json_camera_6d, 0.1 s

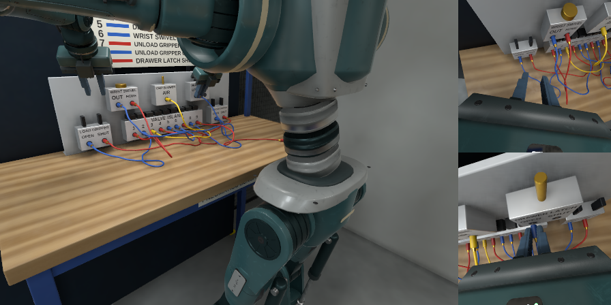R -123 -240 1057, -40 59 70, 74 -24 63, 11. L -366 -171 705, -18 57 80, 96 -8 28, 26. Base. Camera 345, 3 -93 -38
{"right": {"position": [-0.123, -0.240, 1.057], "rotation": [-0.542, -0.768, 0.342, 0.738, -0.240, 0.631], "gripper": 0.011}, "left": {"position": [-0.366, -0.171, 0.705], "rotation": [-0.227, -0.819, 0.528, 0.956, -0.085, 0.280], "gripper": 0.026}, "base": [0.000, 0.000, 0.000]}

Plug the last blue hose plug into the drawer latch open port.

{"right": {"position": [-0.132, -0.247, 1.068], "rotation": [-0.531, -0.784, 0.323, 0.738, -0.239, 0.631], "gripper": 0.000}, "left": {"position": [-0.367, -0.171, 0.707], "rotation": [-0.227, -0.818, 0.529, 0.956, -0.086, 0.279], "gripper": 0.026}, "base": [0.000, 0.000, 0.000]}
